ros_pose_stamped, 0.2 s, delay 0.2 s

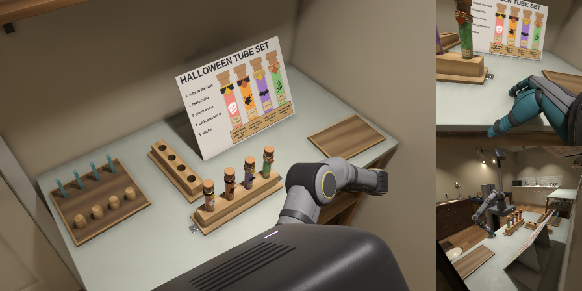R 312 -414 15, 23 51 -83, 91 -41 0, 52, tips 12 -7 104, 13 79 106, 5 37 62. Base. Camera -71 211 960, 55 -39 -74, -57 -82 0
pose: {position: {x: 0.3123, y: -0.4142, z: 0.0152}, orientation: {x: -0.803, y: -0.519, z: -0.244, w: 0.160}}
gripper: {position: 0.0518}
thumb: {thumb_x: 0.0122, thumb_y: -0.0066, thumb_z: 0.1044}
index: {index_x: 0.0126, index_y: 0.0790, index_z: 0.1061}
middle: {middle_x: 0.0054, middle_y: 0.0366, middle_z: 0.0623}
base: {forward: 0.0000, left: 0.0000, turn_left: 0.000}

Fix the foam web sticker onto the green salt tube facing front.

pose: {position: {x: 0.3112, y: -0.4171, z: 0.0101}, orientation: {x: -0.771, y: -0.471, z: -0.366, w: 0.225}}
gripper: {position: 0.0523}
thumb: {thumb_x: 0.0122, thumb_y: -0.0067, thumb_z: 0.1044}
index: {index_x: 0.0131, index_y: 0.0793, index_z: 0.1060}
middle: {middle_x: 0.0054, middle_y: 0.0366, middle_z: 0.0624}
base: {forward: 0.0000, left: -0.0001, turn_left: 0.000}
